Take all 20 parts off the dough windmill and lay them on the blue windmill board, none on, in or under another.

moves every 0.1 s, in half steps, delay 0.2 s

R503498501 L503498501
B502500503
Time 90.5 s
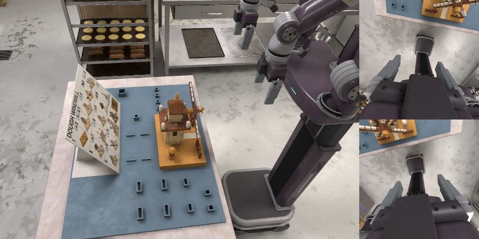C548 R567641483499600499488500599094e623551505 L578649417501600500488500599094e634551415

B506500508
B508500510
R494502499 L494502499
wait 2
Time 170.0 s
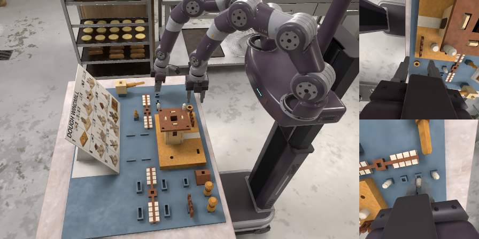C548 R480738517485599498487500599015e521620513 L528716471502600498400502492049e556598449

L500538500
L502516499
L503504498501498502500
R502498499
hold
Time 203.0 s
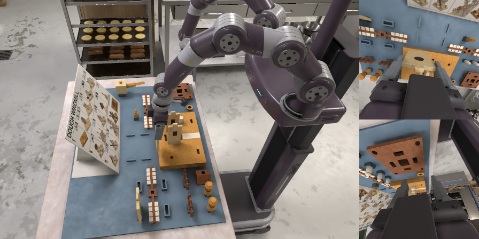C548 R520727522507581442599501514061e540618540 L488706418488599499487499599079e540596414

L463504400
L462510402
L465520410
L471528423
L483530451
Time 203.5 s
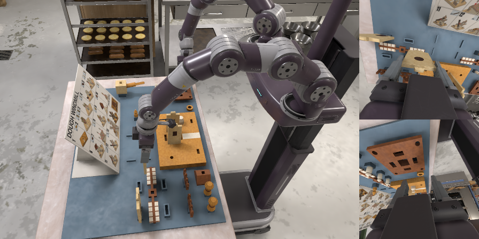C548 R520727522507581442599501514061e540618540 L477708392489599499487499599079e536604399

L493528476
L500516493
hold
hold
L503498501
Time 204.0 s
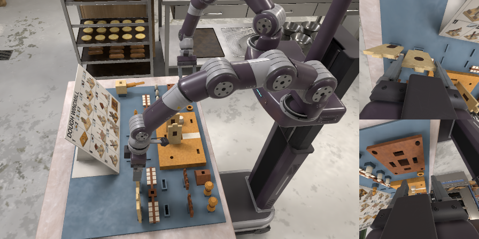C548 R520727522507581442599501514061e540618540 L472715380488599499487500599079e534615392

L503500501
L503512501
L504522502503500501500
L504526502
L504524499
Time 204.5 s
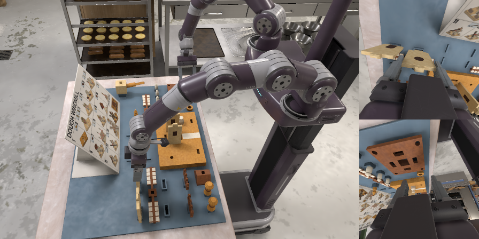C548 R520727522507581442599501514061e540618540 L473717381488599499487500599079e534616392

L503520498
L502516499
L502512499
L504506499
L504502499
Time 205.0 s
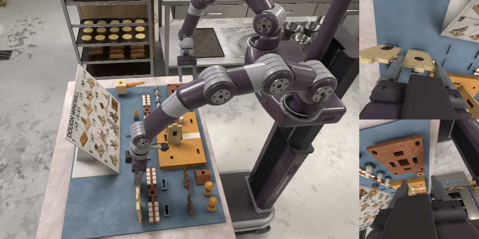C548 R520727522507581442599501514061e540618540 L472723381488599500487499599079e533621392

hold
hold
L502498499500500500515
hold
hold
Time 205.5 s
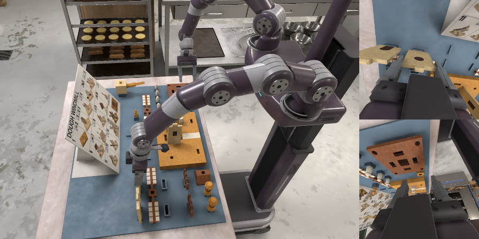C548 R520727522507581442599501514061e540618540 L473724381488599500487499599080e533622392

hold
L504494499
L507478500
L510456500
L511434502
L513420508
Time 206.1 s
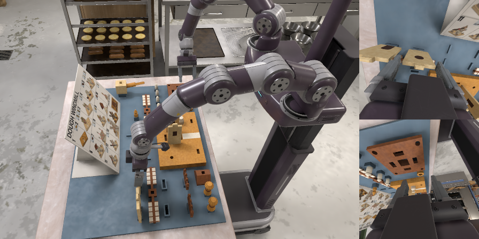C548 R520727522507581442599501514061e540618540 L473721381488599500487499599094e533620392

L513426537501500497500
L510440568501498494500
L506468590500500493500
L504490601500500493500
L510500602501500494500
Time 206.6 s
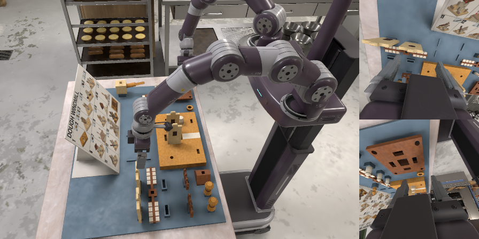C548 R520727522507581442599501514061e540618540 L475704391489599499486499599094e536604397

L520504603501500494500
L534504598501500494500
L544504596504500495500
L549504593504500495500
L556504588501500494500
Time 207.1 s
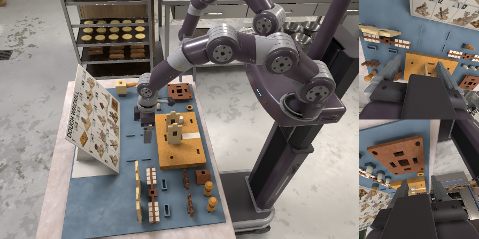C548 R520727522507581442599501514061e540618540 L480704418495600499486500599094e536602413

L563504585501500494500
L567504580501500494500
L566504571501500494500
L563502563502500496500
L549502544502500496500
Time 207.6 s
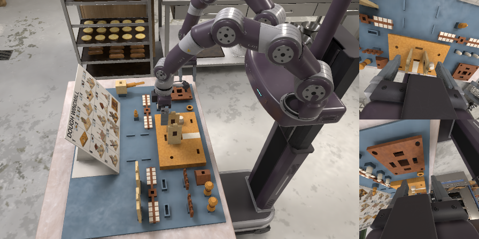C548 R520727522507581442599501514061e540618540 L496706442499600499486501599094e541597427

L533500526
L515500511
hold
hold
hold
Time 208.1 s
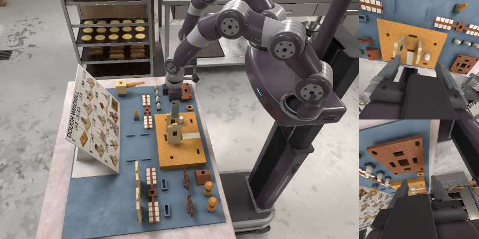C548 R520727522507581442599501514061e540618540 L504706451501600500486500599094e545595434

hold
hold
L505496497
hold
L502498496
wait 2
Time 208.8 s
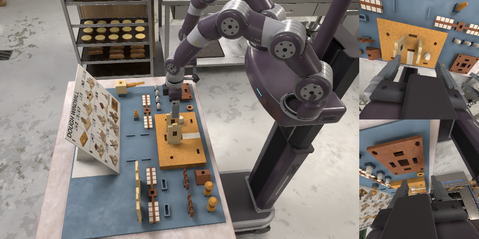C548 R520727522507581442599501514061e540618540 L505706451501600500486500599094e545594434

hold
L503510498500500500460
L501524497500500500460
L501542497500500500460
L501552497500498500470
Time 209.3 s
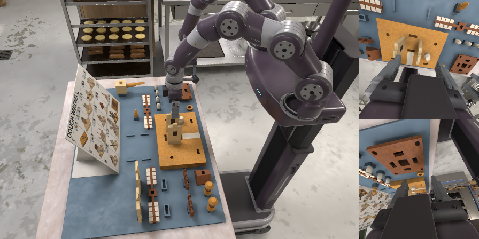C548 R520727522507581442599501514061e540618540 L505708450501600500486500599077e545595434

L503542498
L502524499
L503510498
L503502498
hold
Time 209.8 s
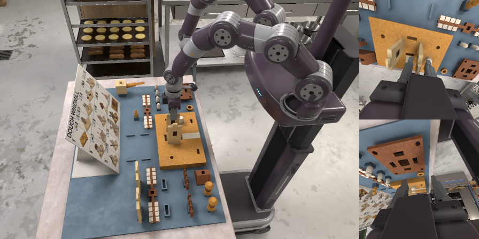C548 R520727522507581442599501514061e540618540 L504718450502600500485501599032e542604435

hold
R502498499500500500489 L502498499500502500468
hold
hold
hold
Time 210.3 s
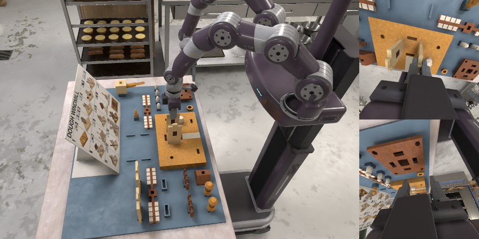C548 R520727522507581442599501514050e540618540 L504718450502600500486501599010e542604435

R502498496 L503496498
R501498484503498501500 L503482498
R498500470507494503500 L501466497
R494500448511492505500 L494456495
R491500431512488504500 L482456491
R490500422513486505500 L457468483502510499500
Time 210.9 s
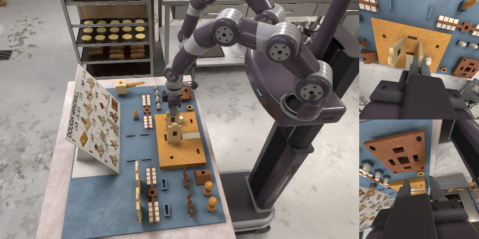C548 R519728518508583445599502517050e539617537 L504714450502600500486501599010e543601435

R488502419515486507500 L434484475500522500500
R488502419513486505500 L430492458501532502500
R488502419513486505500 L440494444501536502500
R488500419513486505500 L460496428499538503500
R489498417513486505500 L481498419499538503500
